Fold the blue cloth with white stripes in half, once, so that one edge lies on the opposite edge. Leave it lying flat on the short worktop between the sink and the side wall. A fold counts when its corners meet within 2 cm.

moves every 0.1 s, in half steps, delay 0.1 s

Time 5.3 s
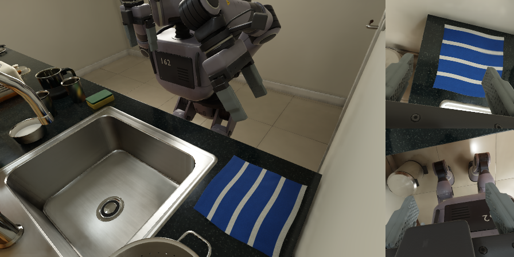C540 R450566446500600500421500562094e433536511 L525572350546583467442500419094e545549420

L498512491
L494528480498500498500
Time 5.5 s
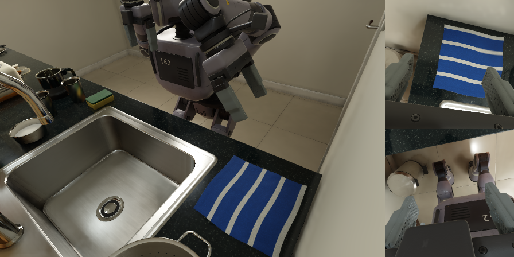C540 R450566446500600500421500562094e433536511 L525572349546583468442500419094e544550419

L489550465497502497500
L486566454497502497500
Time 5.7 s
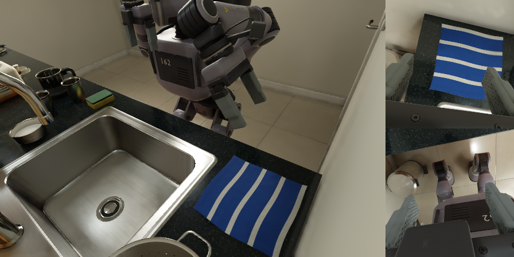C540 R450566446500600500421500562094e433536511 L524578346546582466441500419076e543552418

L486578446497502495500
L482582443495504495500
